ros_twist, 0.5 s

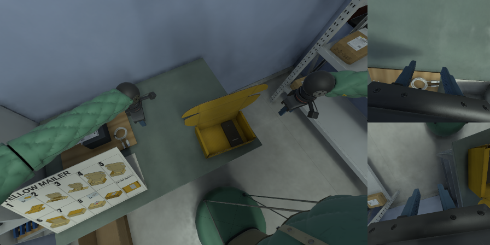R 432 -372 951, 0 0 -100, 13 99 0, 40. L 723 231 929, 0 0 -100, -98 18 0, 57. Base. Camera 323 188 1655, 36 -15 -92, -46 -89 -3

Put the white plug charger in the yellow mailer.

right_twist: {linear: {x: 0.000, y: 0.000, z: 0.000}, angular: {x: 0.00, y: 0.00, z: 0.00}}
right_gripper: {position: 0.040}
left_twist: {linear: {x: 0.167, y: 0.120, z: -0.022}, angular: {x: 0.00, y: 0.00, z: 0.03}}
left_gripper: {position: 0.057}
cmd_vel: {linear: {x: 0.000, y: 0.000}, angular: {z: 0.000}}
